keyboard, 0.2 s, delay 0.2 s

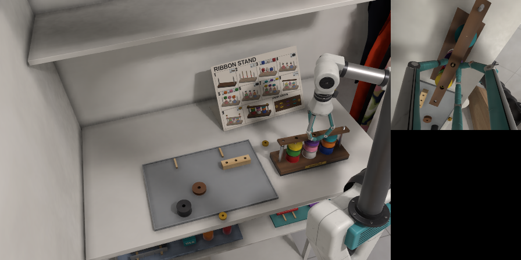R 399 996 948, 3 100 0, 17 0 -98, 19, tips 0 -28 199, 7 9 196, -1 9 196. Base. Camera 1133, -5 70 71, 100 7 0

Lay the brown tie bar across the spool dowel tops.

> f4 x18 index 1 -1 -1
